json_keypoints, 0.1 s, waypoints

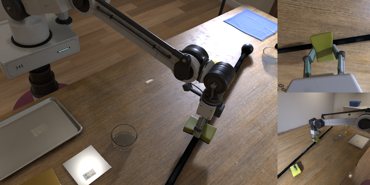R 915 245 68, 0 0 -100, -31 95 0, 55. Base. Camera 1187 -327 829, -51 47 -72, 64 77 6
{"arm": {"points": [915.2, 245.4, 188.2, 926.5, 209.1, 68.3, 903.5, 280.8, 68.1]}, "base": [0.0, 0.0, 0.000]}

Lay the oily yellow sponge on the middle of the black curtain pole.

{"arm": {"points": [915.2, 245.4, 174.1, 926.5, 209.4, 54.3, 903.6, 280.5, 54.0]}, "base": [0.0, -0.5, 0.000]}
